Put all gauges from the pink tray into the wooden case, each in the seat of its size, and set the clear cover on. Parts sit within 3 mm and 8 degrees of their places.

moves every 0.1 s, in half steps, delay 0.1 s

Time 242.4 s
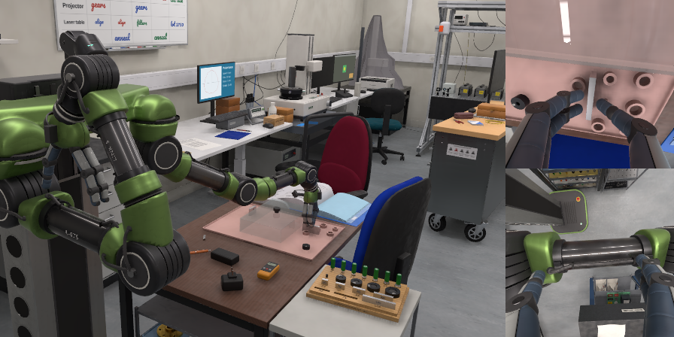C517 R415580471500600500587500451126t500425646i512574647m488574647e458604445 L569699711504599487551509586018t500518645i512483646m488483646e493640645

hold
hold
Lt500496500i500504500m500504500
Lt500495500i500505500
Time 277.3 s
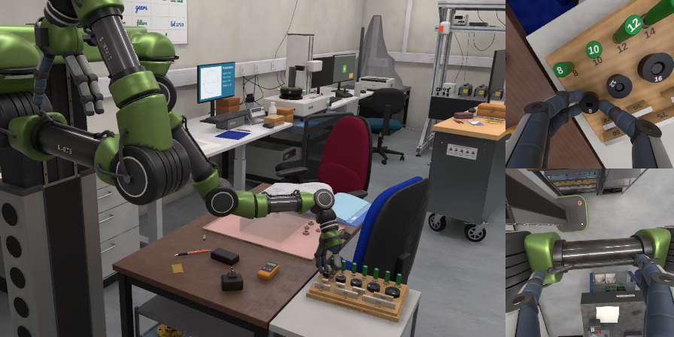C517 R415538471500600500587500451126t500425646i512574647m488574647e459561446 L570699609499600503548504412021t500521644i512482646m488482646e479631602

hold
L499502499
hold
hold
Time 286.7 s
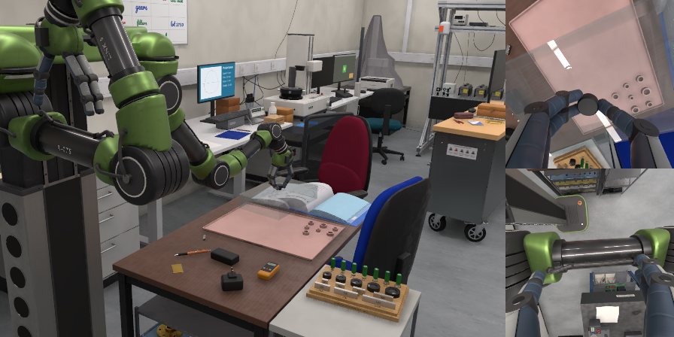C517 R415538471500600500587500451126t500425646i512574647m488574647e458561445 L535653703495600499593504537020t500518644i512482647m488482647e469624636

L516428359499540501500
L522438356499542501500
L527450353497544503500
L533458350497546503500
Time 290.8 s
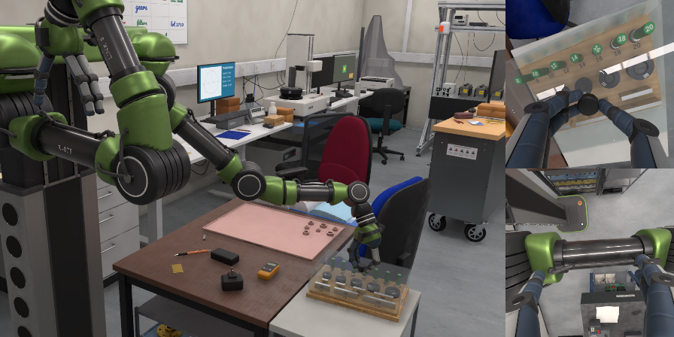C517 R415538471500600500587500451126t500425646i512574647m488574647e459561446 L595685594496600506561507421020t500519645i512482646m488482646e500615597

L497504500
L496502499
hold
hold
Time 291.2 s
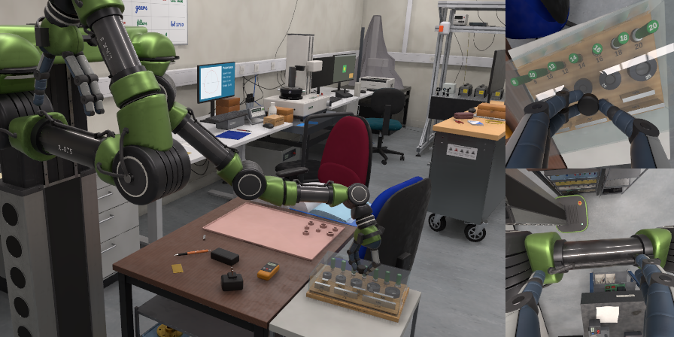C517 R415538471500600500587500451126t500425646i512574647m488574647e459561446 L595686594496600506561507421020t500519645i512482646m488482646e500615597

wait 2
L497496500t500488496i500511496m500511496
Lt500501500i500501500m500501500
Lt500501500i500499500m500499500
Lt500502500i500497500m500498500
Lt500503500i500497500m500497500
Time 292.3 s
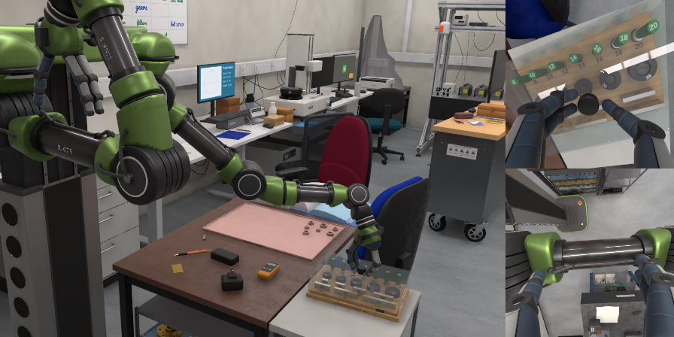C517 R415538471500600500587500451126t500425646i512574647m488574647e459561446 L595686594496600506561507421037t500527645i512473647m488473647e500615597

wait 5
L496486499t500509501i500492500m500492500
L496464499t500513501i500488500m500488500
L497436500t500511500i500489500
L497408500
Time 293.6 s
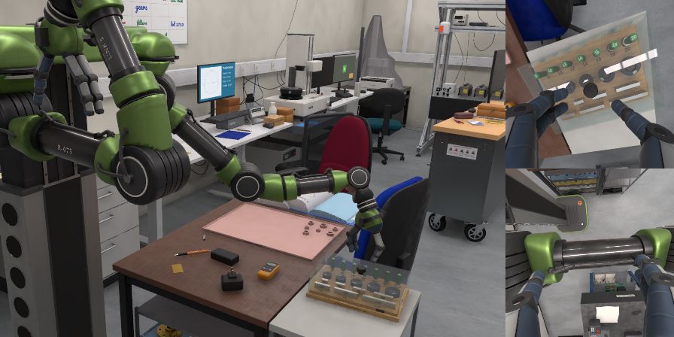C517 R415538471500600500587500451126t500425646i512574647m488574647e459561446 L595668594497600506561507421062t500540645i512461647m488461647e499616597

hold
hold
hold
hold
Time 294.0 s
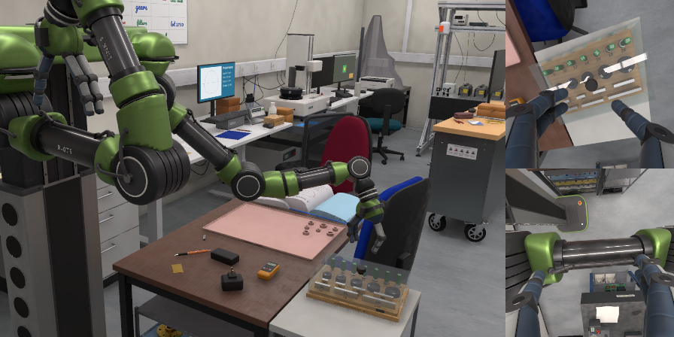C517 R415538471500600500587500451126t500425646i512574647m488574647e459561446 L594664594496600506561507421062t500540645i512461647m488461647e500616597

hold
hold
hold
hold
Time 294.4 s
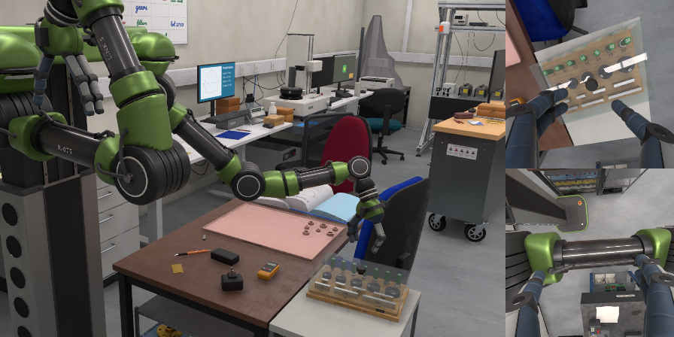C517 R415538471500600500587500451126t500425646i512574647m488574647e459561446 L594664594496600506561507421062t500540645i512461647m488461647e500616597

hold
hold
hold
hold
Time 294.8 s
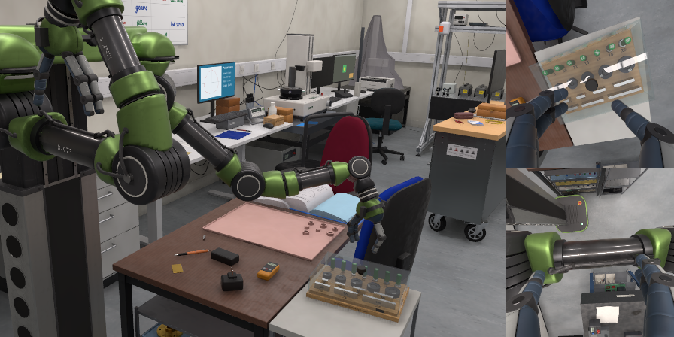C517 R415538471500600500587500451126t500425646i512574647m488574647e459561446 L594664594496600506561507421062t500540645i512461647m488461647e500616597

done
